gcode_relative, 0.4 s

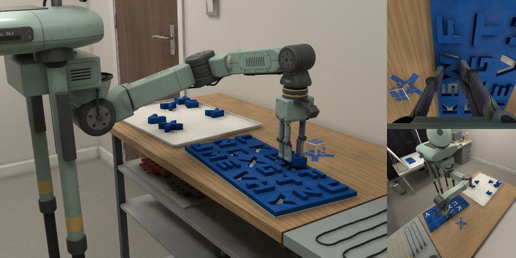R 626 -393 60, 0 1 -100, -100 10 0, 33. Base. Camera -225 -1324 517, 49 82 -30, 86 -52 -2

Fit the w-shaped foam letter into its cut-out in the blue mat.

G91 G1 X-0.2 Y-1.5 Z-5.4 A0.2 B0.0 C-0.2 S31.5
